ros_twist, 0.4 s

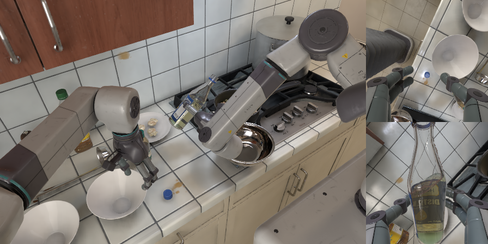R 646 -90 1113, 99 -16 -6, -15 -71 -69, 57, tips 0 -36 145, 12 38 147, -12 38 147. L 448 222 1145, -1 0 -100, 92 39 -1, 51, tips 0 34 145, 12 -33 147, -12 -33 147. Camera -12 345 1724, 65 -38 -66, -54 -84 -5

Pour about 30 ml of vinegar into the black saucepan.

right_twist: {linear: {x: -0.040, y: 0.099, z: 0.006}, angular: {x: -0.65, y: 0.14, z: 0.21}}
right_gripper: {position: 0.042}
right_thumb: {thumb_x: 0.000, thumb_y: 0.000, thumb_z: 0.000}
right_index: {index_x: 0.000, index_y: 0.000, index_z: 0.000}
right_middle: {middle_x: 0.000, middle_y: 0.000, middle_z: 0.000}
left_twist: {linear: {x: 0.000, y: 0.000, z: 0.000}, angular: {x: 0.00, y: 0.00, z: 0.00}}
left_gripper: {position: 0.051}
left_thumb: {thumb_x: 0.000, thumb_y: 0.000, thumb_z: 0.000}
left_index: {index_x: 0.000, index_y: 0.000, index_z: 0.000}
left_middle: {middle_x: 0.000, middle_y: 0.000, middle_z: 0.000}
